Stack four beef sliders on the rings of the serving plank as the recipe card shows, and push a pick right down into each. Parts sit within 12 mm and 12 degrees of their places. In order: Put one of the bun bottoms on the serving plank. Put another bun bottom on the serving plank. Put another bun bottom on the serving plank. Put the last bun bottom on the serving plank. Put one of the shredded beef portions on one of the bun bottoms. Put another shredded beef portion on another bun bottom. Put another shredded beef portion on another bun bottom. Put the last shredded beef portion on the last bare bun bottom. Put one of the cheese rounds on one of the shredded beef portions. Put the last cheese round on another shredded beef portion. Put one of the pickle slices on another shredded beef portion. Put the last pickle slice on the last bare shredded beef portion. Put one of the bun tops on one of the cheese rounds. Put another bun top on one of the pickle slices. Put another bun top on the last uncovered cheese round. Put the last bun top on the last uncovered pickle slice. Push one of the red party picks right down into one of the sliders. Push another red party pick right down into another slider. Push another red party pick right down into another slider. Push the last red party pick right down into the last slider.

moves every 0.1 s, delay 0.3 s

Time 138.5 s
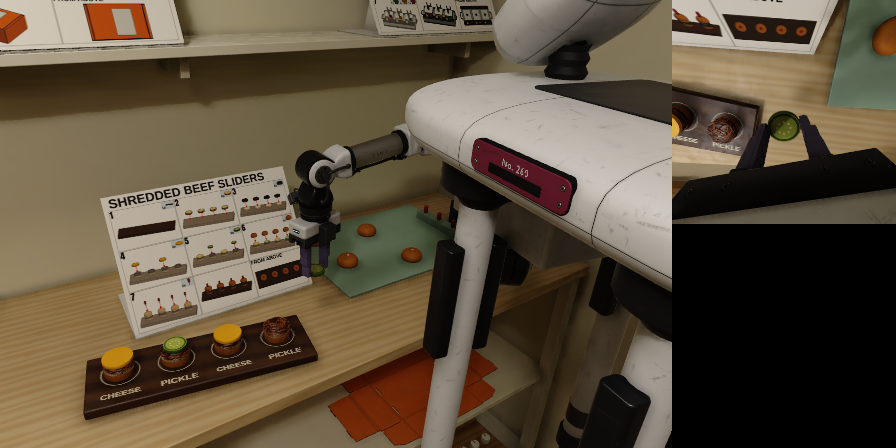C527 R491648479501600500567499574042e575578517

R473507462
R480510473
R488511483
R495507492
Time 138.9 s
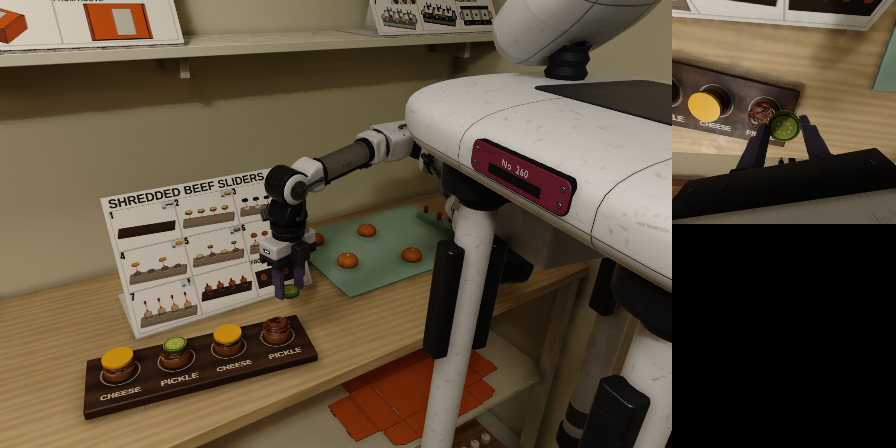C527 R478649460501600500567499574042e552581516

hold
hold
R500506500
R500513500
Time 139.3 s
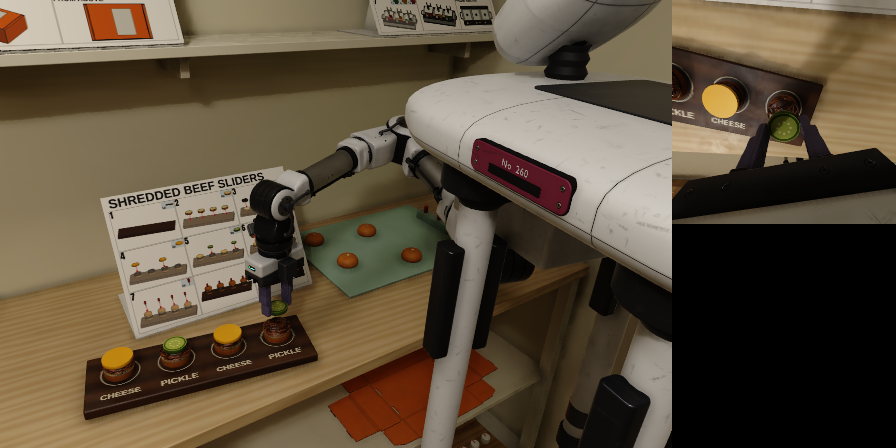C527 R474653454500600500567499574042e540582513

R500515500
R500514500
R500511500
R500508500
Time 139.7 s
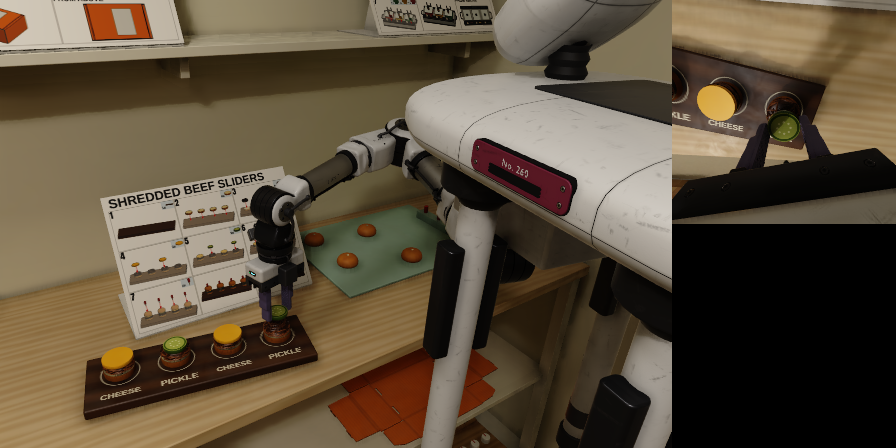C527 R474657454500600500567500574042e540584513

R500506500
R500504500500500500514
hold
hold
